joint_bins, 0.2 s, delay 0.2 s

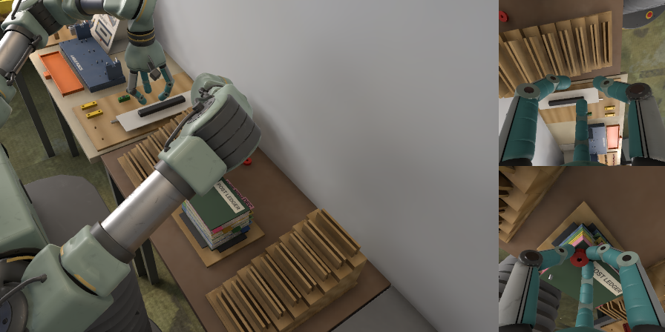R joints 117 -3 -127 82 146 -72 160, 502 49 109, 0 0 -100, 28 -96 0, 20, tips 0 -20 146, 13 8 144, -9 16 145. L joints 106 50 -82 108 155 -132 129, 448 256 234, 0 0 -100, -94 -33 0, 36, tips 0 26 146, 23 -13 146, -22 -13 147. Torso joints 282. Base. Camera 137 -542 870, 43 53 -73, 81 -58 5

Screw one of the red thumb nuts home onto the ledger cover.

136 142 132 141 129 122 117 50 128 127 128 129 128 128 127 129 128 121 113 135 106 117 124 108 64 128 128 128 128 128 128 128 128 128 128 128 128 128
